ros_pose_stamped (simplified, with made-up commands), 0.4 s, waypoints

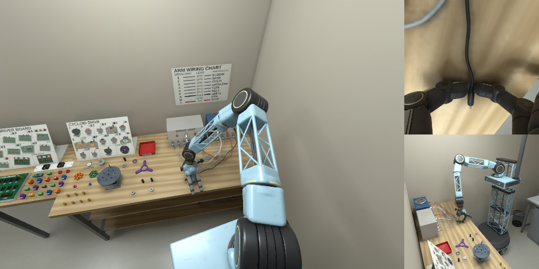R 637 64 4, -6 8 -100, -99 -15 5, 10, tips 0 -18 157, 30 123 158, 0 15 160, -30 125 156. Base. Camera 17 178 1076, 67 -22 -71, -31 -95 0
pose: {position: {x: 0.6368, y: 0.0640, z: 0.0039}, orientation: {x: -0.755, y: 0.653, z: 0.049, w: 0.008}}
gripper: {position: 0.0100}
thumb: {thumb_x: 0.0000, thumb_y: -0.0180, thumb_z: 0.1574}
index: {index_x: 0.0303, index_y: 0.1234, index_z: 0.1583}
middle: {middle_x: 0.0000, middle_y: 0.0153, middle_z: 0.1603}
ring: {ring_x: -0.0303, ring_y: 0.1248, ring_z: 0.1565}
base: {forward: 0.0000, left: 0.0000, turn_left: 0.000}

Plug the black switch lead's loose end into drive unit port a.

pose: {position: {x: 0.6362, y: 0.0638, z: 0.0027}, orientation: {x: -0.755, y: 0.653, z: 0.050, w: 0.007}}
gripper: {position: 0.0005}
thumb: {thumb_x: 0.0000, thumb_y: -0.0129, thumb_z: 0.1581}
index: {index_x: 0.0303, index_y: 0.1251, index_z: 0.1570}
middle: {middle_x: 0.0000, middle_y: 0.0077, middle_z: 0.1603}
ring: {ring_x: -0.0303, ring_y: 0.1248, ring_z: 0.1564}
base: {forward: 0.0001, left: 0.0000, turn_left: 0.000}
